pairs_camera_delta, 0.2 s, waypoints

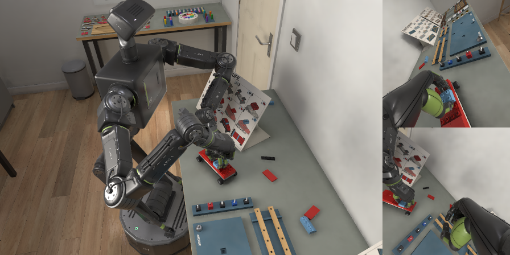R 96 102 971, 5 73 68, 92 -30 26, 0, tips 17 37 106, 18 57 108, 6 43 74, -10 40 66, -22 39 60. L 114 157 1274, 6 74 67, -56 -53 64, 25, tips 13 -27 124, 22 -67 125, 4 -66 124, -10 -43 56, -22 -42 51. Base. Camera 1061, -5 -74 -68

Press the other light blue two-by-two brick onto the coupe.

R: position x=+1 y=+0 z=+0 grip=+1 thumb thumb_x=+0 thumb_y=-1 thumb_z=+1 index index_x=+0 index_y=+0 index_z=+0 middle middle_x=+0 middle_y=+0 middle_z=+0 ring ring_x=+0 ring_y=+0 ring_z=+0 little little_x=+1 little_y=+0 little_z=+0 | L: position x=+2 y=+6 z=+8 rotation rx=+0.3 ry=-0.2 rz=+0.0 grip=-15 thumb thumb_x=+5 thumb_y=-43 thumb_z=-21 index index_x=-2 index_y=+23 index_z=-9 middle middle_x=+1 middle_y=+22 middle_z=-11 ring ring_x=+0 ring_y=+0 ring_z=+0 little little_x=+0 little_y=+0 little_z=+0 | base forward=+0 left=+0 turn_left=+0.0
